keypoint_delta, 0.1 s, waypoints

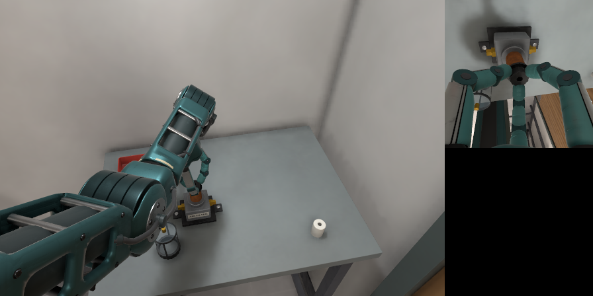R -78 594 471, 19 98 -6, 92 -20 -33, 22, tips 0 -20 151, 16 9 152, -16 9 152. Base. Camera 716, -1 71 71, 100 1 0

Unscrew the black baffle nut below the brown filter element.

R501501482516497510484504556t500513494i484491491m517490491 B501500500
